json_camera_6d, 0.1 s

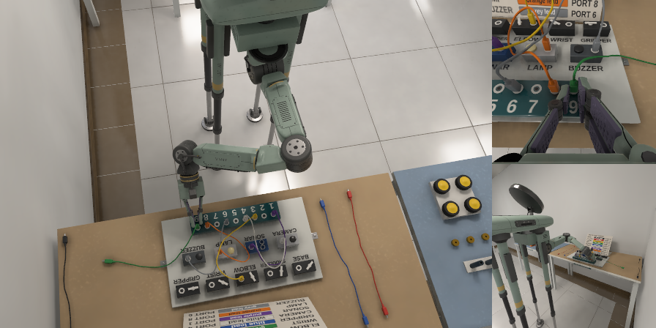R -171 192 1509, 10 94 33, -98 16 -14, 13. Base. Camera 1533, 6 -40 -92
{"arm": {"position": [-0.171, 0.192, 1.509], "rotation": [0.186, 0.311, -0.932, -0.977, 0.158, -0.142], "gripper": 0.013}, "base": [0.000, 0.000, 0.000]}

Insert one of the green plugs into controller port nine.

{"arm": {"position": [-0.171, 0.192, 1.508], "rotation": [0.185, 0.314, -0.931, -0.977, 0.158, -0.141], "gripper": 0.028}, "base": [0.000, 0.000, 0.000]}
